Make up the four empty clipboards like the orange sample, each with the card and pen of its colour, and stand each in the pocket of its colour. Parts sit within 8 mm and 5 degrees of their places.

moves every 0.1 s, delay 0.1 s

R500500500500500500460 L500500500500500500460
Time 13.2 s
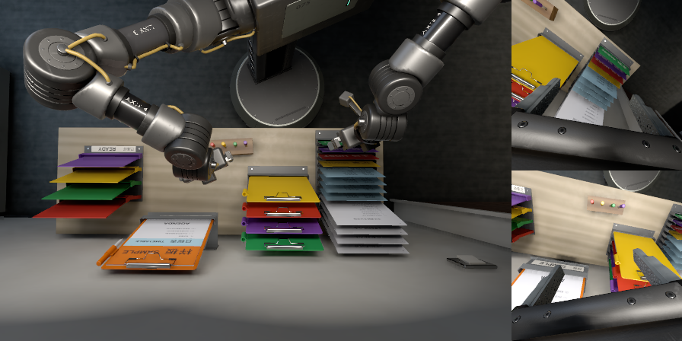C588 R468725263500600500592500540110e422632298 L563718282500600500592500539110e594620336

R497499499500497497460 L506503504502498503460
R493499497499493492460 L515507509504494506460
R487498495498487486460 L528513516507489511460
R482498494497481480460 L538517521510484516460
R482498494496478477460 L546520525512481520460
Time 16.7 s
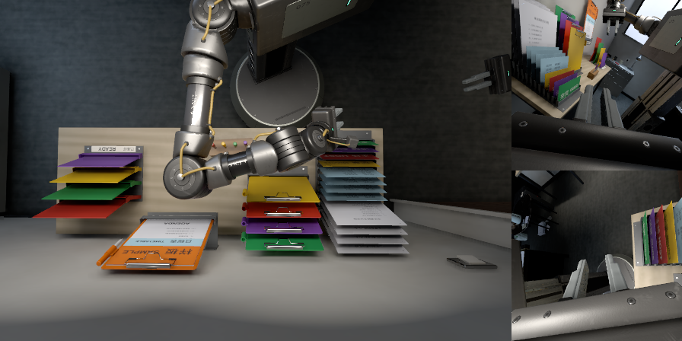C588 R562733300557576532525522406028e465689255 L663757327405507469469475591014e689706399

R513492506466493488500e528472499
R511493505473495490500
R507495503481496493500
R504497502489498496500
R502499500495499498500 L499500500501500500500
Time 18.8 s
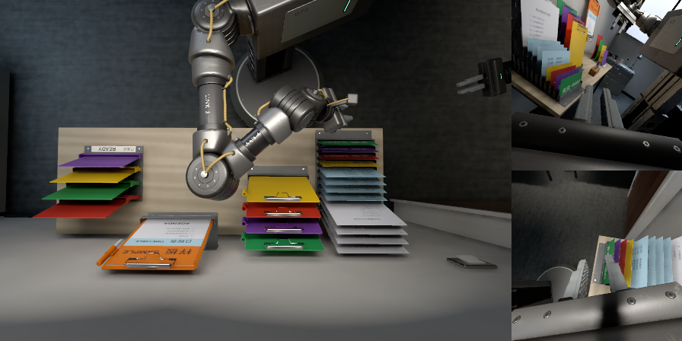C588 R566738302565575509532483407028e476686255 L663765327405507469469474591014e689714399

B477500481
L498498501 B461501468
R495497506 B452502461
L495496504 B451502461
B460501469
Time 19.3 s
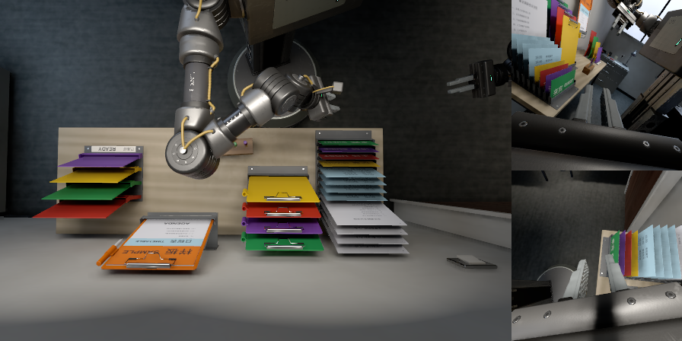C588 R549738317566575501522482404028e455686279 L648764331402507480479474594014e683714399

B476500482
L506505496 B492500491
B500500488
B501500476
L496498499 B500500462
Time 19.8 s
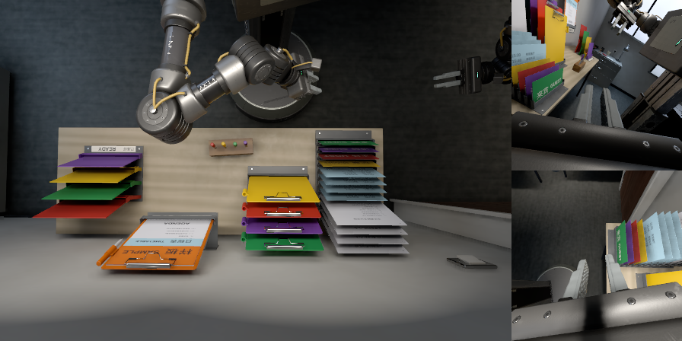C588 R543739320565576497516483403028e445686290 L643766328401507486485473595014e680714395

B499500450
R496499502 B499500440
L500500499 B499500431
L501501497 B499500425
R500500499500501500500 B499500422
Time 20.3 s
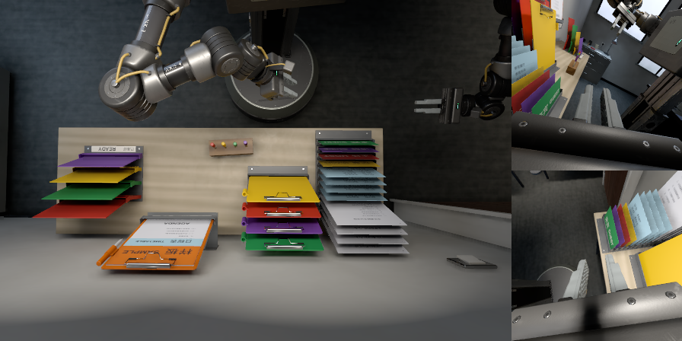C588 R523738319564575484496483402028e419687310 L623765307400507506504474596014e671714360

B499500422
L498499502 B499500425
B499500430
B499500437
B500500445
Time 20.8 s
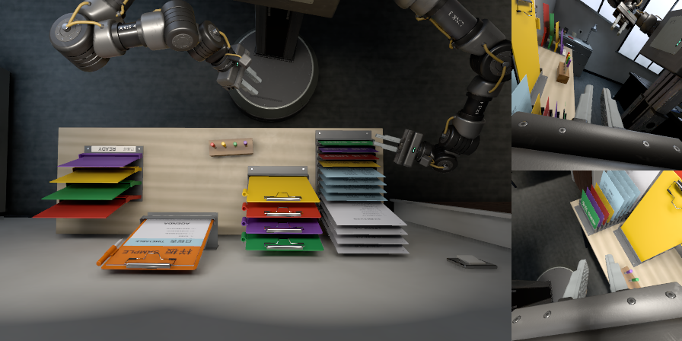C588 R496738322557575467469483407028e395686341 L589765283406507533530474592014e651714322

B500500456
L501499501 B500500468
B499500482
R502500500500499500500 L503500501 B502500497
R503500500 B510500510
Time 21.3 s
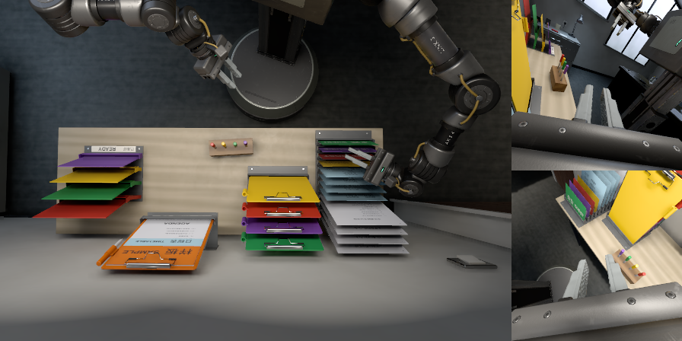C588 R485738326553575460458483411028e388686354 L572765276410507544541474587014e641714310

L502501499 B523501522
R500501496 L500502497 B536501534
B548502543
L500502496 B556503550
B562503556
